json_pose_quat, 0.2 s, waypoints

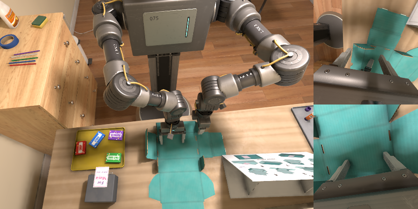R 495 -18 858, 35 -1 -94, -2 -100 1, 100. L 451 114 948, 1 0 -100, 100 -5 1, 82. Base. Camera 793 -97 1775, -49 2 -87, 9 100 -3
{"right": {"position": [0.495, -0.018, 0.858], "rotation": [0.004, 0.984, -0.008, 0.180], "gripper": 0.100}, "left": {"position": [0.451, 0.114, 0.948], "rotation": [0.006, 0.725, 0.688, 0.003], "gripper": 0.082}, "base": [0.000, 0.000, 0.000]}

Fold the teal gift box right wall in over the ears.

{"right": {"position": [0.494, -0.020, 0.850], "rotation": [0.019, 0.984, -0.002, 0.175], "gripper": 0.099}, "left": {"position": [0.450, 0.115, 0.927], "rotation": [0.001, 0.725, 0.689, 0.000]}}
